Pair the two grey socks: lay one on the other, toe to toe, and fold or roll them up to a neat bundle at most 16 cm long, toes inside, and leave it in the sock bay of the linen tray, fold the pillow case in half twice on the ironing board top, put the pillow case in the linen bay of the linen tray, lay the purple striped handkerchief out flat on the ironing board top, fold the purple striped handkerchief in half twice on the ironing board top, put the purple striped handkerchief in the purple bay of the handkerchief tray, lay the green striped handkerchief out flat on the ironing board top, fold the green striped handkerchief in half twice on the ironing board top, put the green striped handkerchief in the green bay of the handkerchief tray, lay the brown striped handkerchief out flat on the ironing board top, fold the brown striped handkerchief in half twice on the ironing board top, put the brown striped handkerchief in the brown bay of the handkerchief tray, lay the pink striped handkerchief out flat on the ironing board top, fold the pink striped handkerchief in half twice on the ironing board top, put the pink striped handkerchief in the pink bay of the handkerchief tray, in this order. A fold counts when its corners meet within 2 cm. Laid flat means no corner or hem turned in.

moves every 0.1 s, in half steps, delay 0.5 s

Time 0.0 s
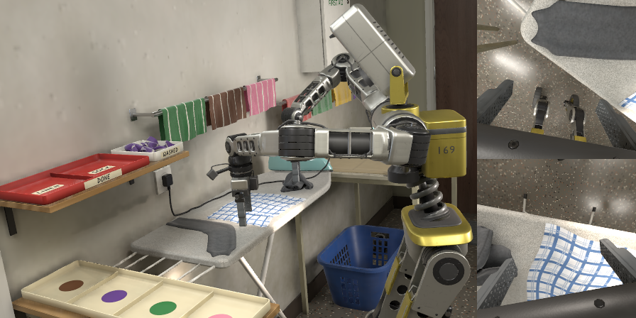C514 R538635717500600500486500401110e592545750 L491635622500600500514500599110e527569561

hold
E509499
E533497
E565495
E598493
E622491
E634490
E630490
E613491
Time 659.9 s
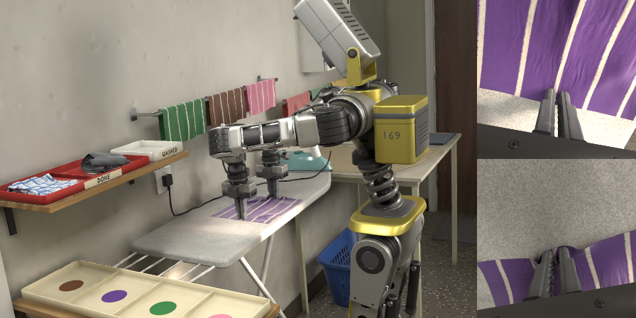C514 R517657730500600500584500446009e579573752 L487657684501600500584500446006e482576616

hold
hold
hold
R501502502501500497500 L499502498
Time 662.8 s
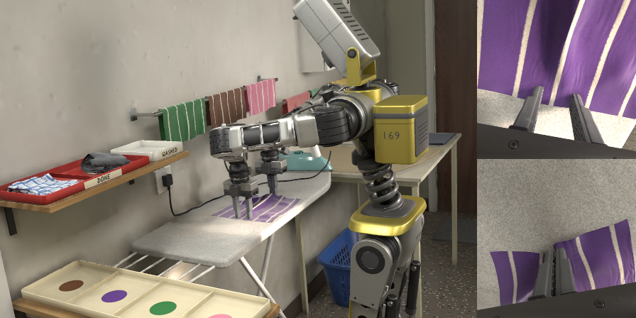C514 R517653730501600500585499447002e580571752 L488657685500600500584499446036e482577618

hold
hold
L500498500
L502500499
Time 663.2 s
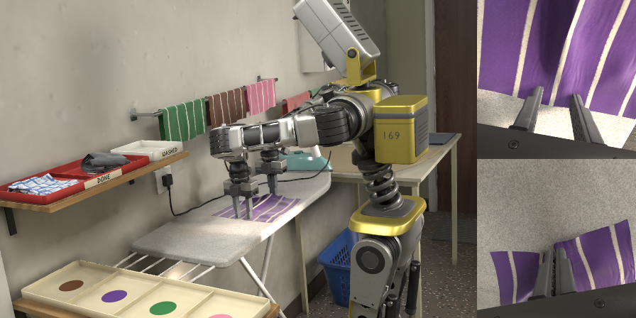C514 R517653730501600500585499447002e580572752 L488657685500600500584499446036e482577618

L500504500
L500506500
L500506500500500500494
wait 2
L501508497
L501506497500500500494
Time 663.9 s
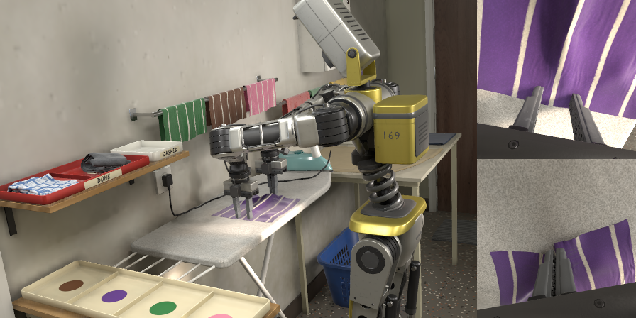C514 R517653730501600500585499447002e580572752 L488657685500600500584499446036e482577618

hold
hold
hold
L500506500499500498495
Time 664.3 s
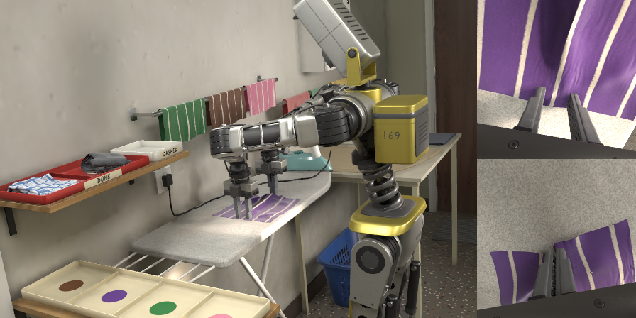C514 R517653730501600500585499447002e580572752 L488657685500600500584500446030e482577618

hold
hold
L501506497
L501506497500500500494
hold
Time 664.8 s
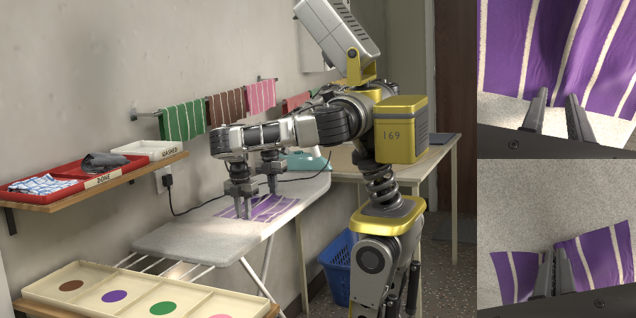C514 R517653730501600500585499447002e580572752 L488657685500600500584500446020e482577618

hold
hold
L501506497499500498495
hold
hold
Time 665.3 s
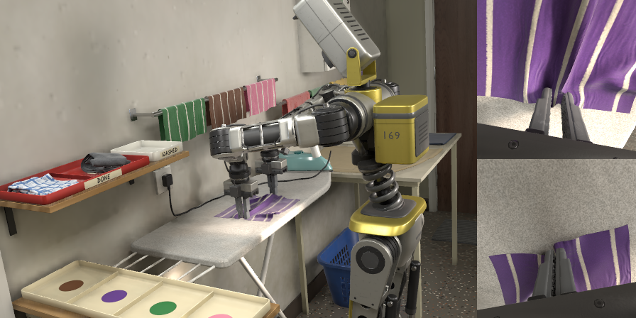C514 R517653730501600500585499447002e580572752 L488657685500600500584500446014e482577618

L499508498498500501500
L499506498498500501497
hold
L501506497500500500504
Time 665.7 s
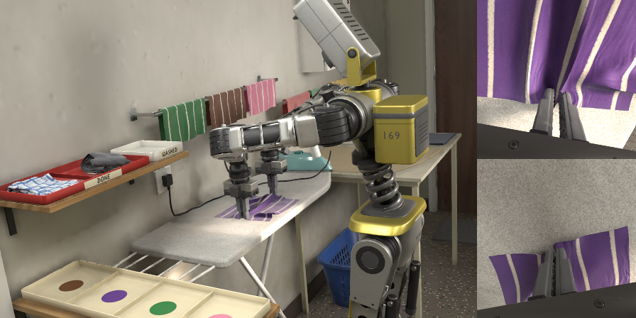C514 R517653730501600500585499447002e580572752 L488657685501600500584500446009e482577618

hold
L499506498499500498495
hold
hold
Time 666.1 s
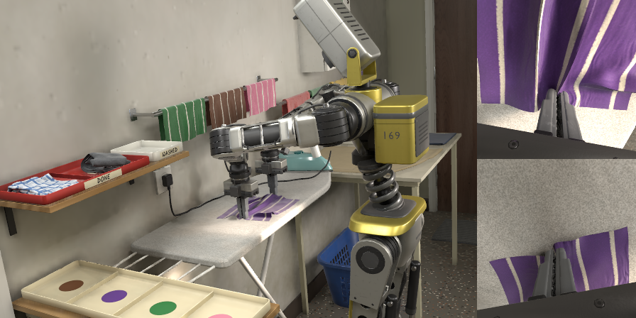C514 R517653730501600500585499447002e580572752 L488657685500600500584500446003e482577618

hold
hold
hold
hold
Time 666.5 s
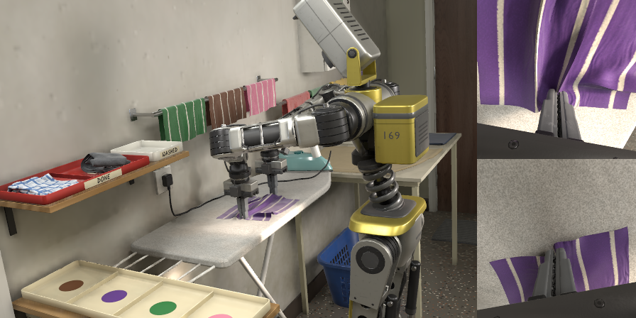C514 R517653730501600500585499447002e580572752 L488657685501600500584499446002e482577618

hold
R501492502 L500492496
R502482503 L499476494498498501500
R506470506501500502500 L498456492
R512464505 L501444490
R515456498 L509442488
R516448495 L516444484
R521446493 L520444482e494462485
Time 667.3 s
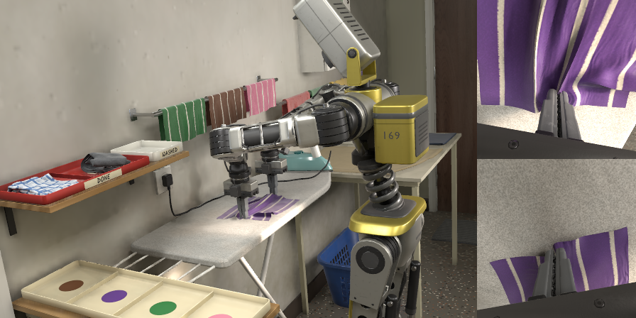C514 R517652730501600500585499447002e580571752 L488656685501600500584499446002e482576617

R525446488 L522446483498500501500
R530450485501502502500 L527452482499500503500
R535454480e527472507 L530456480
R538458478503500501500 L535458477500500504500
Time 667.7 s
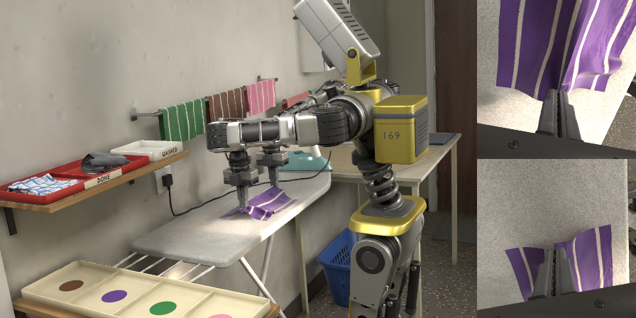C514 R519643730500600500585500447002e584566754 L490644683501600500584500447002e480569614

R542462473504500502500 L540462473
R546470471504500502500 L541470467502500503500
R548478470504500502500 L545478465503500505500
R549490469503500505500 L548488463501500506500e501480490
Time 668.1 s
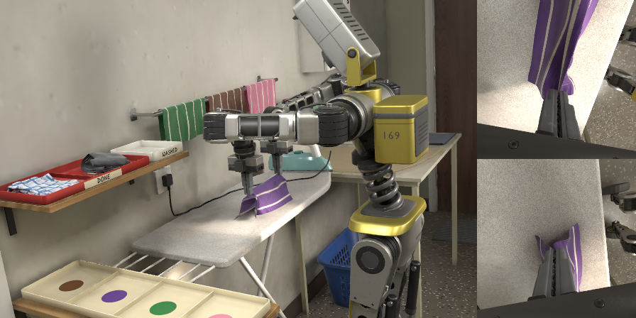C514 R525631726499600500585501447002e590561756 L496633680499600501584501446002e479562611

R549498472504500507500e531496505 L546498464502498508500
R541502479505500504500 L538504474503498505500
R529504486504500502500 L524504482502500503500
R515506494 L512504489
